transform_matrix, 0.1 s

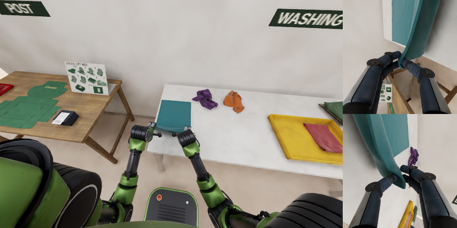R 528 -40 159, 85 -9 -52, 51 -6 86, 0, tips 0 -6 146, 12 9 148, -12 8 147. L 520 192 172, 86 -4 -51, -51 3 -86, 0, tips 0 7 146, 12 -6 148, -12 -4 147. Base. Head 8 52. Camera 107 11 861, 61 9 -79, 14 -99 0
right matrix: 0.106 0.513 0.852 0.528 0.994 -0.057 -0.090 -0.040 0.003 0.856 -0.517 0.159; gripper: 0.000; thumb: 0.000 -0.006 0.146; index: 0.012 0.009 0.148; middle: -0.012 0.008 0.147
left matrix: -0.050 -0.512 0.857 0.520 -0.999 0.026 -0.042 0.192 0.000 -0.859 -0.513 0.172; gripper: 0.000; thumb: 0.000 0.007 0.146; index: 0.012 -0.006 0.148; middle: -0.012 -0.004 0.147
base: 0.000 0.000 0.000
head: 0.140 0.907

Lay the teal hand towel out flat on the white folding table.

right matrix: 0.106 0.537 0.837 0.511 0.994 -0.061 -0.087 -0.039 0.004 0.842 -0.540 0.135; thumb: 0.000 0.009 0.139; index: 0.012 -0.005 0.142; middle: -0.012 -0.003 0.142
left matrix: -0.050 -0.539 0.841 0.502 -0.999 0.030 -0.040 0.192 -0.003 -0.841 -0.540 0.149; thumb: 0.000 -0.008 0.139; index: 0.012 0.009 0.141; middle: -0.012 0.007 0.141
